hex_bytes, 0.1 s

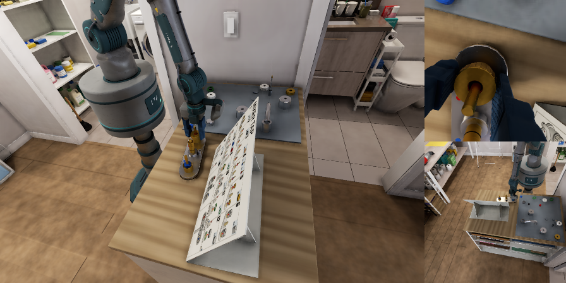R -93 570 619, 0 100 1, 95 0 -31, 43. Base. Camera 615, -6 70 71, 100 8 0

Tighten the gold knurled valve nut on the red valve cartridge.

7E78028008018068D4921800800800
